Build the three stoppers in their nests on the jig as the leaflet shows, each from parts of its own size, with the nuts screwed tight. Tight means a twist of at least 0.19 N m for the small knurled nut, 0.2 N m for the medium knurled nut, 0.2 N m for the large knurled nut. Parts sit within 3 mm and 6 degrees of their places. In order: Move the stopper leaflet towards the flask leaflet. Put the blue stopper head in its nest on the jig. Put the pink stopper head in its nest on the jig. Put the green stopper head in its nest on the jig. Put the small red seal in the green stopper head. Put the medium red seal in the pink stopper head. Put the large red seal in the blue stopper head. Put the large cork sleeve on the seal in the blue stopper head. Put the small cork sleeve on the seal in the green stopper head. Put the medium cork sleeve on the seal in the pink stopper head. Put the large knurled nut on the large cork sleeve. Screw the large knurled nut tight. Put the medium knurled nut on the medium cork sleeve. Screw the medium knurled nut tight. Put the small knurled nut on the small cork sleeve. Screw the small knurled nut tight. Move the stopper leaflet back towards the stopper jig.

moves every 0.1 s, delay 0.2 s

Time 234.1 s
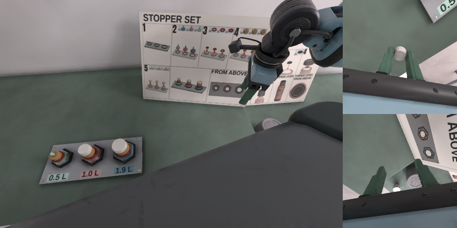C556 R555587325500600500533500594060e625534293 L377596266500600500569500428025e357542189

L545494520500481499500
L544496521500482499500
L541500521500483500500
L530505515500487500500
L517508508500492499500
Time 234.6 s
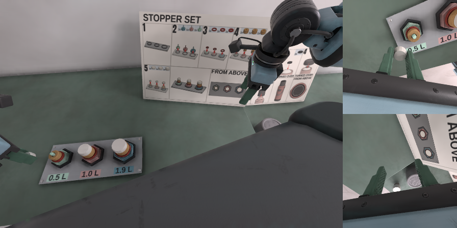C556 R555587325500600500533500594060e625534293 L402593277500600500590500456025e357543212

L507506503
hold
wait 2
L499501500
L499502500
L499503500500499500500
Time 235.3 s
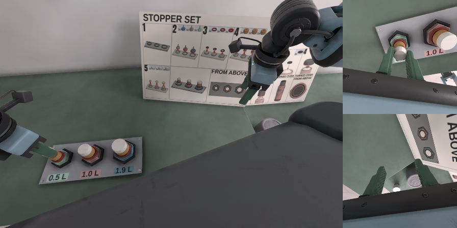C557 R555587325500600500533500594060e625534293 L409596281500600500594500465025e359545222

L499504500
L500504500
L500504500
L500504500
L500505500
